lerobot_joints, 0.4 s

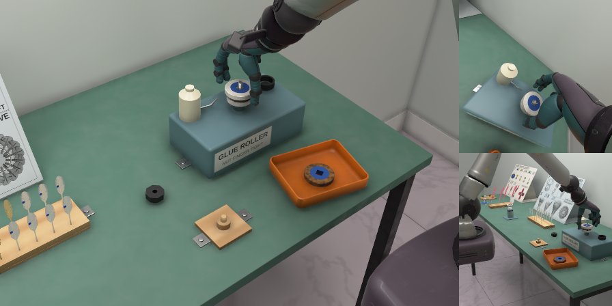R joints -11 34 -9 101 38 10 -38, 615 63 123, 0 0 -100, 99 14 0, 74, tips 15 2 124, 24 91 125, 6 91 126, -10 41 62, -21 40 56. Torso joints 630. Camera -166 581 791, 63 -41 -66, -51 -86 4
{"j1.pos": -10.8, "j2.pos": 34.0, "j3.pos": -8.6, "j4.pos": 100.7, "j5.pos": 37.8, "j6.pos": 10.4, "j7.pos": -38.1, "grip.pos": 78, "thumb_x.pos": 14.5, "thumb_y.pos": 1.5, "thumb_z.pos": 124.3, "index_x.pos": 23.8, "index_y.pos": 90.8, "index_z.pos": 125.3, "middle_x.pos": 6.4, "middle_y.pos": 91.2, "middle_z.pos": 125.7, "ring_x.pos": -9.8, "ring_y.pos": 40.5, "ring_z.pos": 61.5, "little_x.pos": -21.5, "little_y.pos": 39.6, "little_z.pos": 56.3, "t1.pos": 630.3}

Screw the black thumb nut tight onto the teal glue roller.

{"j1.pos": -11.3, "j2.pos": 33.6, "j3.pos": -9.3, "j4.pos": 100.6, "j5.pos": 37.5, "j6.pos": 11.1, "j7.pos": -37.7, "grip.pos": 76, "thumb_x.pos": 14.5, "thumb_y.pos": 3.2, "thumb_z.pos": 124.3, "index_x.pos": 23.8, "index_y.pos": 91.0, "index_z.pos": 125.3, "middle_x.pos": 6.9, "middle_y.pos": 91.0, "middle_z.pos": 125.7, "ring_x.pos": -9.8, "ring_y.pos": 40.5, "ring_z.pos": 64.5, "little_x.pos": -21.3, "little_y.pos": 39.2, "little_z.pos": 59.2, "t1.pos": 630.3}
